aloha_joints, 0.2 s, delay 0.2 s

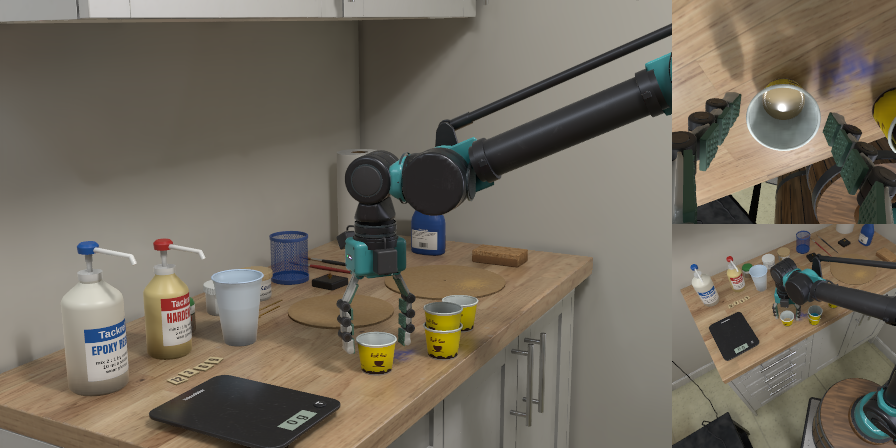R joints -55 10 114 0 90 48, 520 398 51, 0 0 -100, 11 -99 0, 80. Camera -757 766 525, 95 -23 -21, -24 -97 -2
[-0.956, 0.171, 1.993, -0.001, 1.570, 0.845, 0.69]

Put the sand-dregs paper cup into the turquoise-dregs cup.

[-0.957, 0.171, 1.992, -0.001, 1.571, 0.845, 0.49]
